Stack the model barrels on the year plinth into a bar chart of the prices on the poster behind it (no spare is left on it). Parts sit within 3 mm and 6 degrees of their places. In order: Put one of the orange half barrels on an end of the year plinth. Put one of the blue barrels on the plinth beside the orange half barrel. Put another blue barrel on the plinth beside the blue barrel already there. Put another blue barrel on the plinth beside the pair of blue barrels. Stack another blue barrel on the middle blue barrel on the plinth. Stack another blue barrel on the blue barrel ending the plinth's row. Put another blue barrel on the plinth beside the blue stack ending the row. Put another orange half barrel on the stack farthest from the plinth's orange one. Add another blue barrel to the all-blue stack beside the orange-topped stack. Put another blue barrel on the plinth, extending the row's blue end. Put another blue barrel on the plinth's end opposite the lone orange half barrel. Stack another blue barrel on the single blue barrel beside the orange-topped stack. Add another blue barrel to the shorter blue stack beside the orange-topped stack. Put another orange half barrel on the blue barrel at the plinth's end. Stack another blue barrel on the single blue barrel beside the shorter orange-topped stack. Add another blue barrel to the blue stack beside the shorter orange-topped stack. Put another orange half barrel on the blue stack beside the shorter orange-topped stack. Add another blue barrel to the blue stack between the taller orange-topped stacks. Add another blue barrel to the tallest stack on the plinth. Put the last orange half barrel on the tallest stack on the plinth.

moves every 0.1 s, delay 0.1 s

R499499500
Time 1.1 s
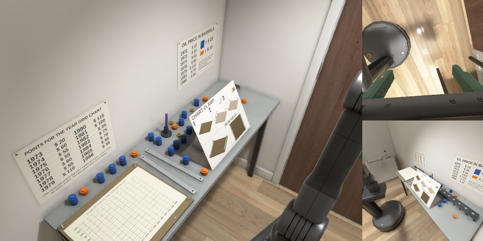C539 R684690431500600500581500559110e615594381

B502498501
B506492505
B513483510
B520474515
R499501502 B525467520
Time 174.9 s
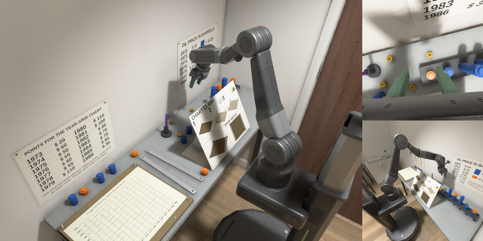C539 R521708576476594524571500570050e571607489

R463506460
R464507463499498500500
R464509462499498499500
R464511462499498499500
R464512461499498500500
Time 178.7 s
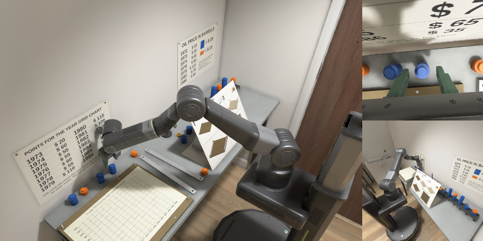C539 R422746467479597515560501580050e513644443

R502523498
R502524498
R501521499
R501515500
R501508501
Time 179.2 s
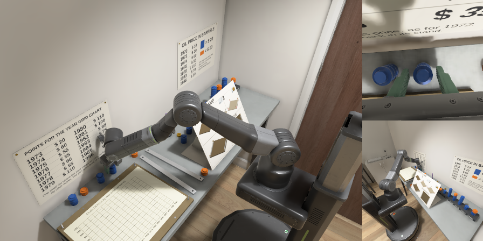C539 R422758466479597515560500580050e510650443

R501503501
hold
hold
R501498500501500500460
R501498500501500500460
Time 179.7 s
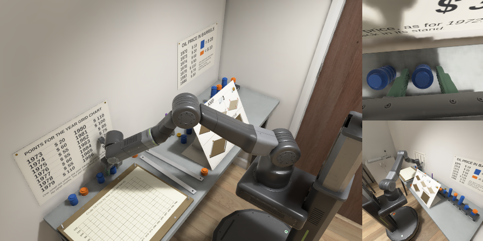C539 R422760467479597515560500580050e509652443

R501499500500500500460
hold
hold
hold
hold
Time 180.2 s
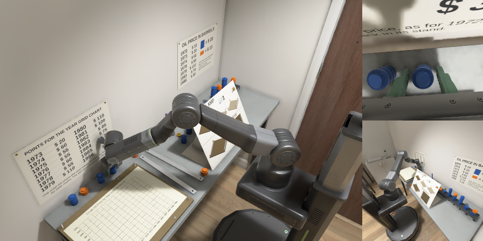C539 R422760467479596516560500580050e509652443

R501499500500500500460
R501499500500500500490
R501499500500500501490
R501499500500500501490
R501499500500500500500
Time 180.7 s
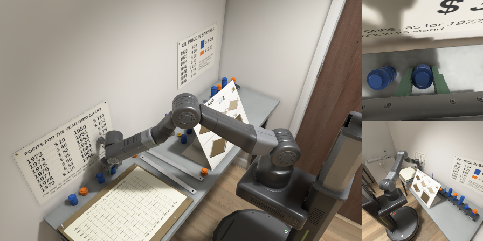C539 R422760467479596516560500580033e509652443

R501499500
hold
hold
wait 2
R502489500
R502478500
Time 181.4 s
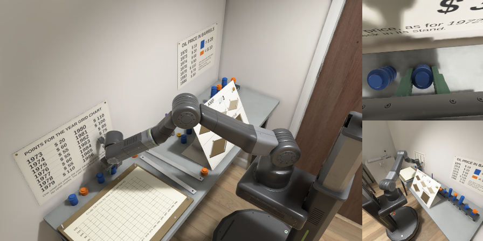C539 R422760466479596516560500580033e509652443

R506468504
R512465510
R522464519
R530466526
R534471532
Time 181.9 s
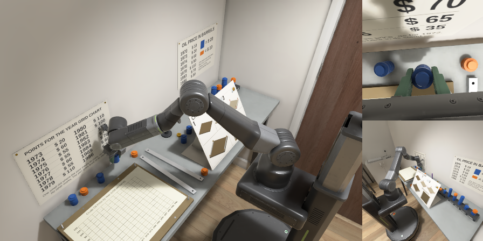C539 R428743472478596516559500580033e516640445

R534475535
R536478536
R537480536
R538481536
R539483537
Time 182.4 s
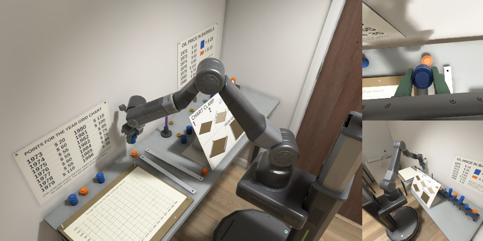C539 R447731492478596516559500580033e530624455

R539484538
R537484539
R537484539
R537485539
R538486540
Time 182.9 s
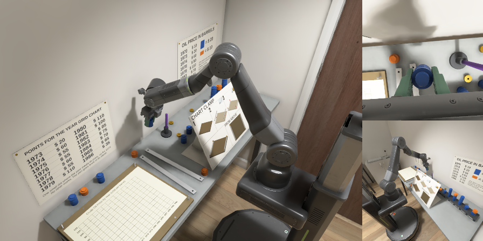C539 R467722513478596515559501580033e543614465

R538487540
R539489540
R539490540
R540490540
R541489540
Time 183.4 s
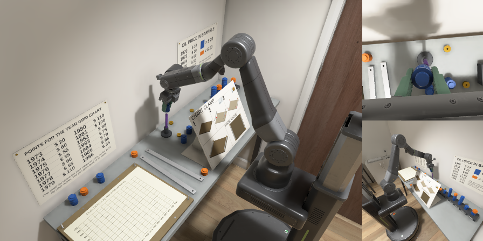C539 R487716536478596515559500580033e555609474

R540489540
R539489540
R538490539
R539490538
R538491538
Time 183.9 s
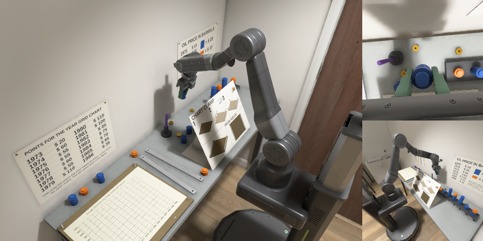C539 R508711559478596515559501580033e565607483

R537492538
R538492539
R540492539
R539493539
R537495539
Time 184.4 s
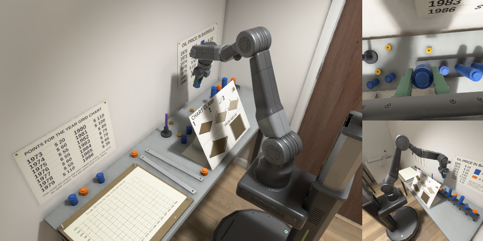C539 R529707581478596515559501580033e572609494

R537497540
R539498540
R539499539
R538499537
R537499536
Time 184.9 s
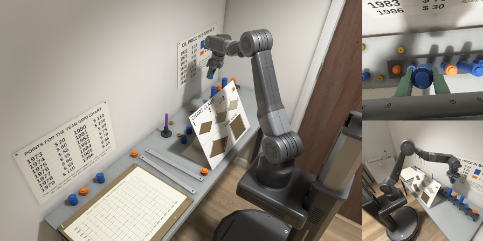C539 R549706604478596515559501580033e579616508

R537499536
R536502538
R535506539
R536512538
R537517536
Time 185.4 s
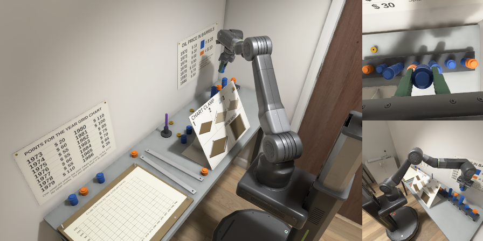C539 R569708626478596515559501580033e586629524

R535524533
R530530529
R520533519
R510531510
R504522502
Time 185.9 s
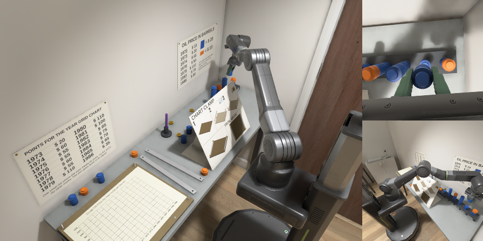C539 R584724641478596515559501580033e593649540

R502514499
R501506498
hold
hold
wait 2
R499498498
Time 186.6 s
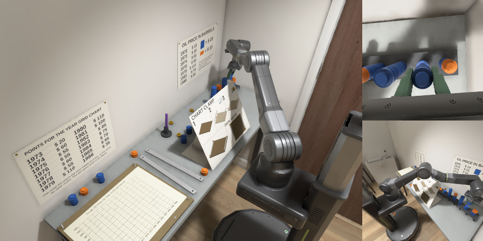C539 R584730642479596516560500580033e593652541

R499499497
R499499497
hold
hold
hold
R500506500
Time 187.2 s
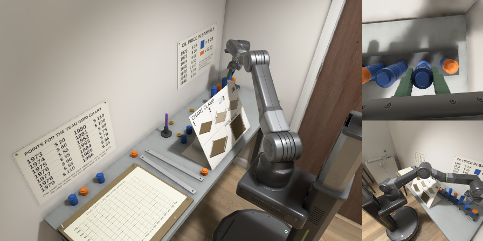C539 R584730641479596516560500580033e593652541

R499515500
R499522500
R500522499
R500517498
R500512498
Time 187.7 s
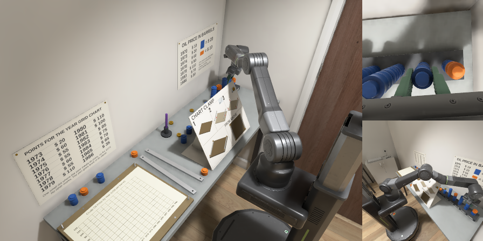C539 R584739642479596515559500580033e592656543

R500507499
R500504499
R500501498
R500500498
hold
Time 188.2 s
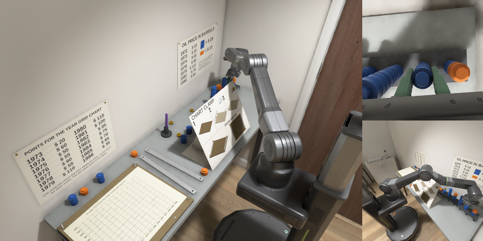C539 R584743642479596516560500580033e592657544

hold
R500500499500500500517
hold
hold
hold
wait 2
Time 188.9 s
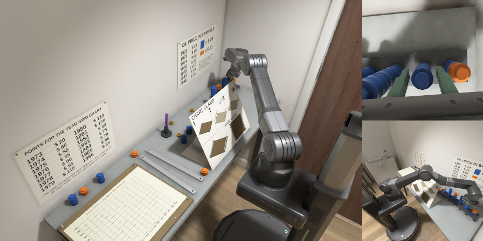C539 R584743642479597515560500580050e592658544

R500492498
R500481498
R500467499
R500455501
R500447500
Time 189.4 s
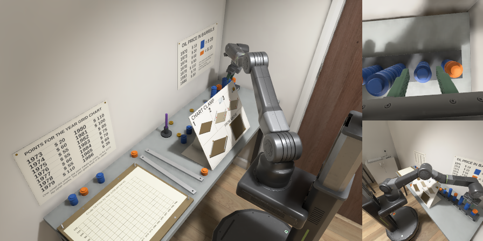C539 R583733642479596516559500580050e592654542

R499444497500499500500
R497448492500497500500
R493455489500495500500
R487466484500492500500
R481477478500489500500
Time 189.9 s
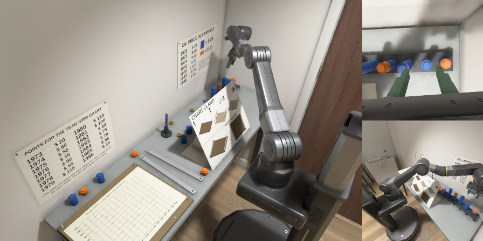C539 R581707639478596515555500584050e592645538

R476489470499486500500
R470500462499483499500
R466508458500482499500
R465510455500483500500
R466511455500484500500
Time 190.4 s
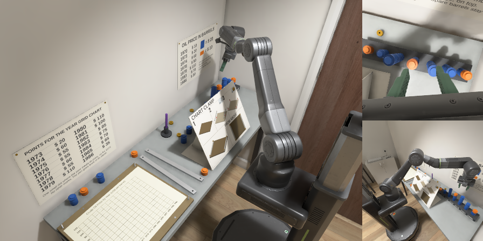C539 R566705620476597507528500596050e587630526

R467511455500485499500
R466513456499485499500
R466514456499486500500
R467516457500486500500
R468516457500485500500
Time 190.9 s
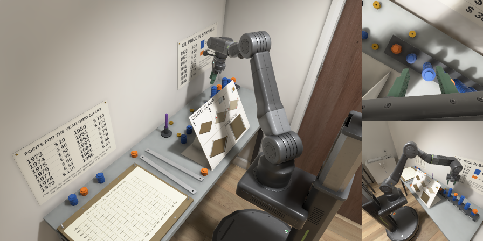C539 R548713596475597500500500600050e580620513

R470517456500485500500
R472518455500485500500
R473518454500485500500
R474517454500485500500
R476519454499485500500
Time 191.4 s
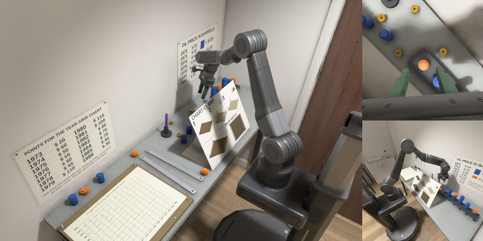C539 R532723572477597493472500596050e572615503

R476522454499485501500
R476525455500485501500
R478526455500485501500
R481526460499487501500
R485524468499490501500
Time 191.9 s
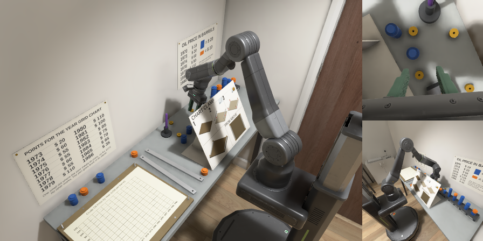C539 R520737547479597486446500584050e563614496

R490521478499493501500
R495516487500496500500
R498510494500498500500
hold
hold
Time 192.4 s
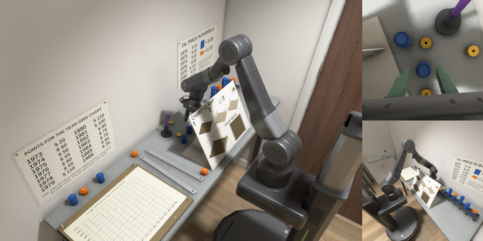C539 R515746539480597484438500579050e557618496

hold
hold
hold
R501500500
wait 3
R500508499
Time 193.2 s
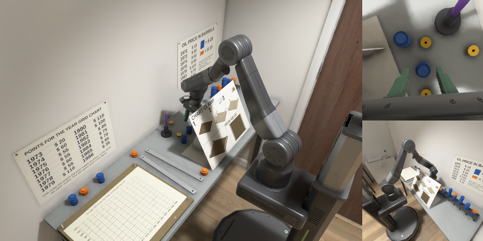C539 R516746539480596483438500579050e557618496

R500518498
R499523497
R499523497
R500520498
R501516499
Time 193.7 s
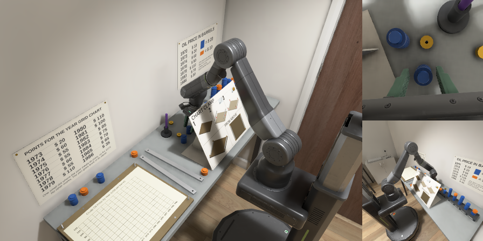C539 R515756538480596483438501579050e553623500

R501510500
R501504500
hold
R501499499500500500460
R501499499500500500460
R500499499500500500460
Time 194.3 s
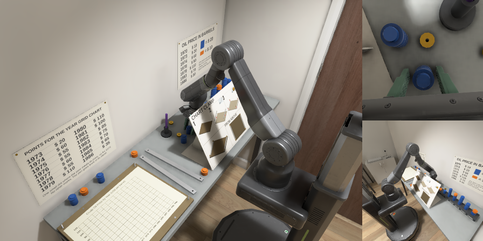C539 R515760538480596483438501579050e551626502

hold
R500500499501500500460
R501500499501500501490
R501500499500500501490
R501500500500500500490
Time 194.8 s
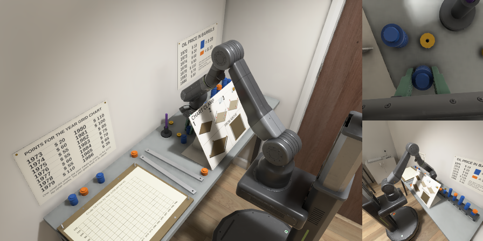C539 R515760538479596484438500579033e551626502

hold
hold
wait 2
R501490498
R502479499500501500500
R504469503500502500500
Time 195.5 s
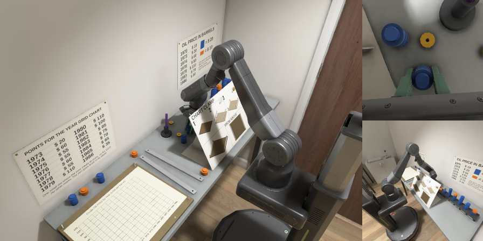C539 R516759538479596484438500579033e552625501

R507464510500505500500
R511463523500509500500
R515466534500513500500
R516468541499516500500
R515469543500517500500
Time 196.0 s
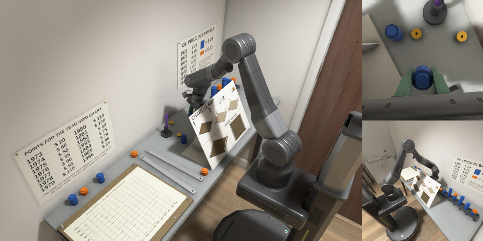C539 R520741548477596487449500586033e562616498

R517470543500517500500
R520472543500516500500
R521475545500516500500
R520476546500515500500
R521477547501515500500
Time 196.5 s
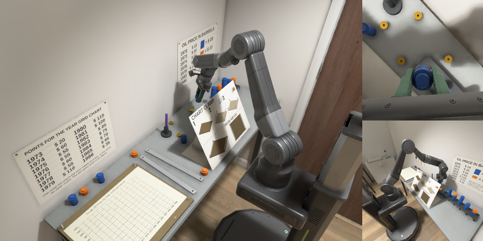C539 R529725573474596494479501598033e570616504

R523479547501515500500
R525481547500515500500
R528483547500515500500
R532489546501515500500
R534494543501515500500
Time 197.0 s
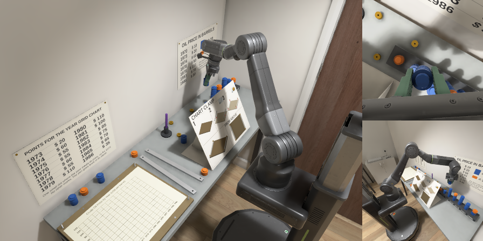C539 R542714600473596501507501600033e576622515

R536497540501515500500
R538498538501515500500
R540500538500515500500
R541502538500515500500
R540502537501515499500
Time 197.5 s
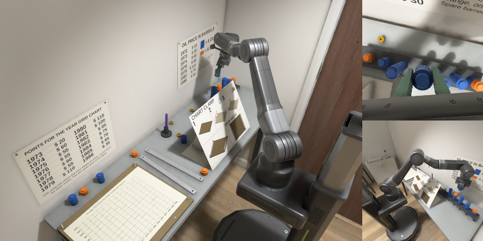C539 R562713623475596509535501594033e584633528

R539501535501515499500
R535505529500513500500
R529511521500510500500
R518511512501506500500
R508508504501503500500
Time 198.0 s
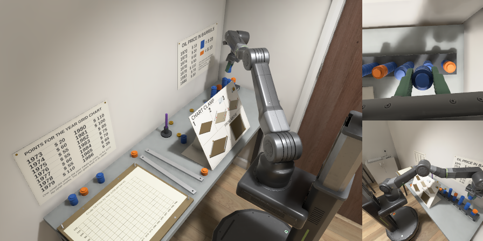C539 R581717641478597514558501582033e592649540

R503504500
hold
hold
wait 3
R499498497
hold
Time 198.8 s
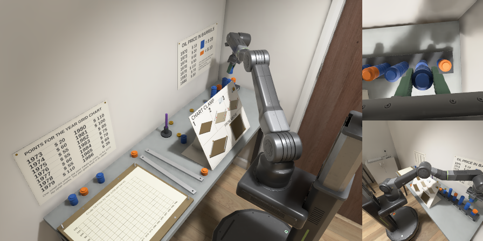C539 R584719643479597515560500580033e593651541

hold
hold
R500508498
R500517498
R499522498
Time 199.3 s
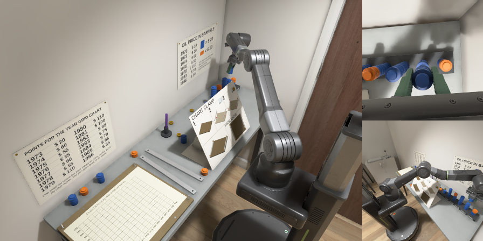C539 R583721642479597515560500580033e593651541

R499522498
R500518497
R501512497
R501507498501501500500
R500505499
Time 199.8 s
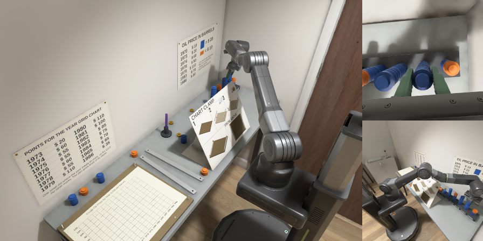C539 R583731642479596515560500580033e592653542

hold
hold
R500500499500500500517
hold
hold
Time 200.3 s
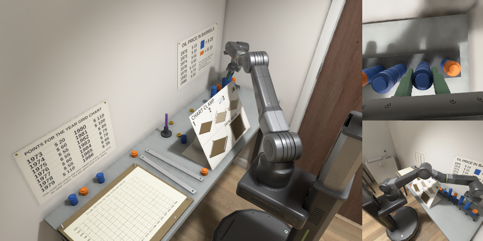C539 R583733642479596516560500580033e592653542

hold
hold
hold
R500496498
R501488498
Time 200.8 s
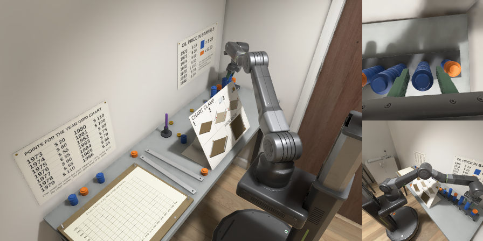C539 R583733642479596516560500580050e592654542

R501478498
R498469496
R493466491
R485469481
R478475473
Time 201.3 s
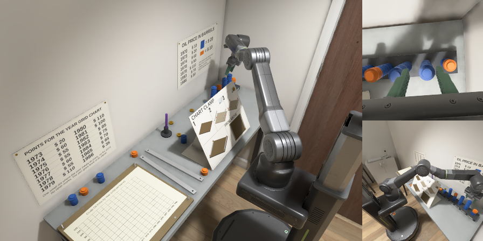C539 R581720639479596516560500580050e592647539

R469480466
R463485462
R462488461
R464490462
R464492462
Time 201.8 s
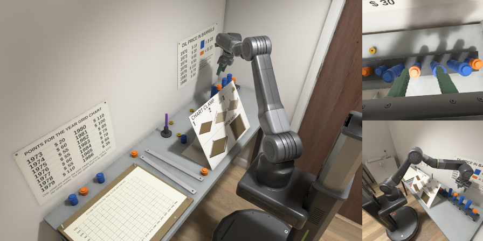C539 R563711620479596516560500580050e585628524

R464493461
R463494460
R462496459
R461498458
R461499458
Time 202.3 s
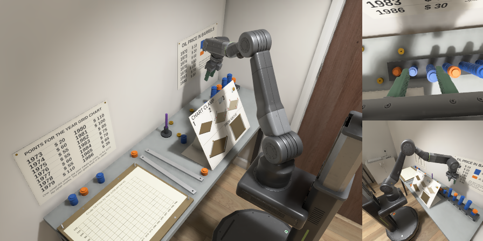C539 R543709598479596516560500580050e578616508

R461499458
R460498458
R460499460500499500500
R460501462
R461503463
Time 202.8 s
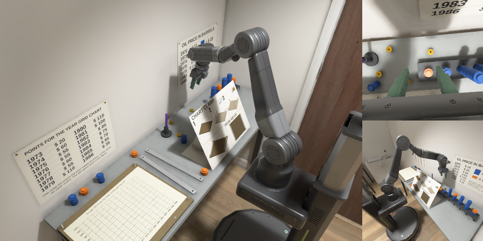C539 R522709576479596516560499580050e571610494

R461504462
R461505461
R462506461
R463506460
R463506461
